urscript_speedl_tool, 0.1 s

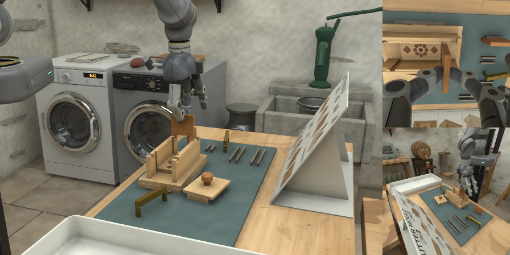R -27 331 1097, 3 100 5, 36 -6 93, 3, tips 0 -15 175, 30 97 176, 0 12 178, -30 99 175. Base. Camera 502, 0 32 95, 100 1 0

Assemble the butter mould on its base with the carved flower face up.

speedl(in_tool([0.001, -0.008, 0.006, 0.00, -0.01, -0.06]), a=5)
rq_move(255)
set_thumb([0.000, 0.000, 0.000])
set_index([0.000, 0.000, 0.000])
set_middle([0.000, 0.000, 0.000])
set_ring([0.000, 0.000, 0.000])
set_base([0.000, 0.000, 0.00])
